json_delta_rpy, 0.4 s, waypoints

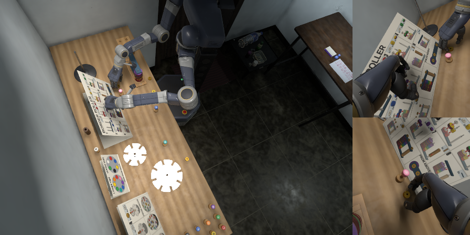R 486 197 40, 0 0 -100, 50 87 0, 40, tips 15 19 124, 24 74 125, 6 74 125, -10 40 66, -21 39 60. L 481 422 174, -1 -2 -100, -91 42 0, 28, tips 16 -17 107, 16 -77 108, 6 -43 74, -10 -40 66, -21 -39 59. Base. Camera 304 948 1393, -14 -34 -93, -99 6 13

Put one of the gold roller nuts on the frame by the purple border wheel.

{"right": {"position": {"x": 3.0, "y": 4.0, "z": -21.6}, "rotation": {"roll": 0.1, "pitch": -0.1, "yaw": 0.0}, "thumb": {"thumb_x": -0.2, "thumb_y": 0.5, "thumb_z": 0.0}, "index": {"index_x": 0.0, "index_y": -0.2, "index_z": -0.5}, "middle": {"middle_x": 0.0, "middle_y": -0.3, "middle_z": -0.3}, "ring": {"ring_x": -0.1, "ring_y": 0.1, "ring_z": 0.2}, "little": {"little_x": -0.5, "little_y": 0.4, "little_z": -0.1}}, "left": {"position": {"x": 0.1, "y": 0.0, "z": -0.1}, "thumb": {"thumb_x": 0.0, "thumb_y": -0.1, "thumb_z": 0.0}, "index": {"index_x": -0.1, "index_y": 0.0, "index_z": -0.9}, "middle": {"middle_x": 0.0, "middle_y": 0.0, "middle_z": 0.1}, "ring": {"ring_x": 0.0, "ring_y": 0.0, "ring_z": -0.1}, "little": {"little_x": 0.1, "little_y": 0.7, "little_z": 0.5}}}
